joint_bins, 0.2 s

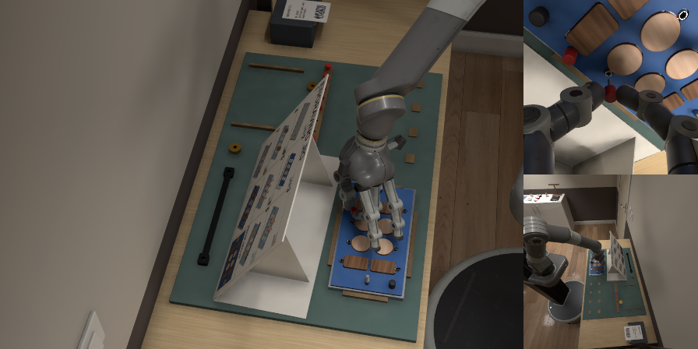R joints 17 28 52 125 -36 36 -108, 445 255 81, 4 19 -98, -88 47 6, 9, tips 0 -17 176, 30 103 172, 0 15 178, -30 103 172. Torso joints 730. Base. Camera 86 1221 1487, 32 -53 -78, -88 -47 -4

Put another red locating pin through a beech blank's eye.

125 130 124 129 126 124 131 0 128 128 128 128 129 127 128 128 128 128 129 127 128 128 128 128
